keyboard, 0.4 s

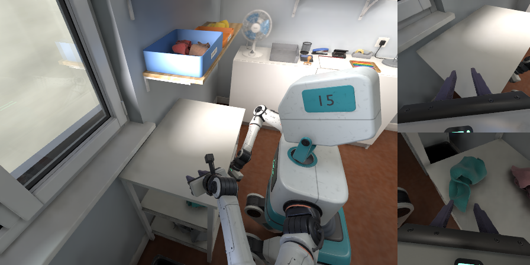R 99 1045 666, -53 78 -31, -50 0 86, 60. L -33 663 483, -37 67 65, 87 1 49, 44. Base. Camera 1545, -2 66 75, 100 2 0

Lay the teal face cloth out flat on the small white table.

R> a3 f11 s7
